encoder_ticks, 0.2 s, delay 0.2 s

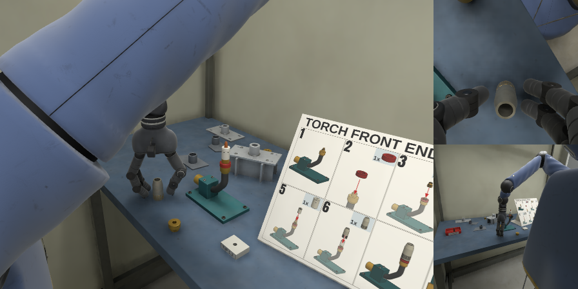R joints 125 -2 -111 123 -53 18 68, 463 182 35, 0 0 -100, -84 55 0, 44, tips 0 -34 177, 15 33 178, -15 32 178. Torso joints 556. Camera 177 -515 495, 51 76 -41, 83 -55 2
3472,2020,790,3451,1442,2252,2826,44,0,-34,177,15,33,178,-15,32,178,556

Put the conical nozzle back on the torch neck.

3472,2020,790,3451,1442,2253,2826,27,0,-25,177,15,24,178,-15,22,178,556
